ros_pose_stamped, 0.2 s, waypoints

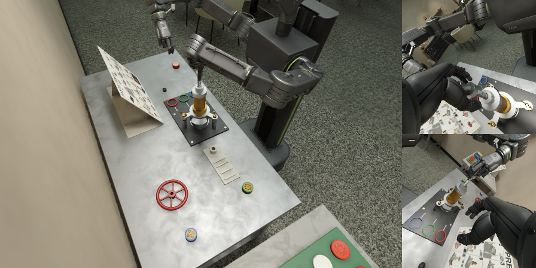R 493 -238 322, 0 0 -100, 11 99 0, 45, tips 13 10 104, 20 68 106, 5 68 105, -8 34 55, -17 33 50. L 455 -15 320, 0 -2 -100, 48 88 -1, 48, tips 13 -9 105, 20 -69 105, 5 -70 105, -9 -33 54, -18 -33 49. Base. Camera 816 653 916, -29 -53 -80, -88 48 0
right_pose: {position: {x: 0.4931, y: -0.2384, z: 0.3218}, orientation: {x: 0.053, y: 0.999, z: 0.001, w: 0.001}}
right_gripper: {position: 0.0454}
right_thumb: {thumb_x: 0.0126, thumb_y: 0.0103, thumb_z: 0.1043}
right_index: {index_x: 0.0199, index_y: 0.0682, index_z: 0.1056}
right_middle: {middle_x: 0.0051, middle_y: 0.0684, middle_z: 0.1054}
right_ring: {ring_x: -0.0082, ring_y: 0.0335, ring_z: 0.0554}
right_little: {little_x: -0.0174, little_y: 0.0330, little_z: 0.0501}
left_pose: {position: {x: 0.4552, y: -0.0152, z: 0.3202}, orientation: {x: 0.245, y: 0.969, z: -0.008, w: 0.001}}
left_gripper: {position: 0.0484}
left_thumb: {thumb_x: 0.0126, thumb_y: -0.0086, thumb_z: 0.1046}
left_index: {index_x: 0.0200, index_y: -0.0694, index_z: 0.1052}
left_middle: {middle_x: 0.0053, middle_y: -0.0698, middle_z: 0.1051}
left_ring: {ring_x: -0.0086, ring_y: -0.0328, ring_z: 0.0542}
left_little: {little_x: -0.0180, little_y: -0.0325, little_z: 0.0491}
base: {forward: 0.0000, left: 0.0000, turn_left: 0.000}

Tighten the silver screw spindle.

right_pose: {position: {x: 0.4932, y: -0.2386, z: 0.3218}, orientation: {x: 0.053, y: 0.999, z: 0.000, w: 0.001}}
right_gripper: {position: 0.0457}
right_thumb: {thumb_x: 0.0126, thumb_y: 0.0102, thumb_z: 0.1043}
right_index: {index_x: 0.0199, index_y: 0.0680, index_z: 0.1056}
right_little: {little_x: -0.0172, little_y: 0.0330, little_z: 0.0502}
left_pose: {position: {x: 0.4552, y: -0.0164, z: 0.3196}, orientation: {x: 0.194, y: 0.981, z: 0.002, w: -0.001}}
left_gripper: {position: 0.0486}
left_thumb: {thumb_x: 0.0127, thumb_y: -0.0086, thumb_z: 0.1046}
left_middle: {middle_x: 0.0055, middle_y: -0.0704, middle_z: 0.1053}
left_ring: {ring_x: -0.0086, ring_y: -0.0331, ring_z: 0.0551}
left_little: {little_x: -0.0174, little_y: -0.0324, little_z: 0.0497}
base: {forward: -0.0001, left: 0.0000, turn_left: 0.000}
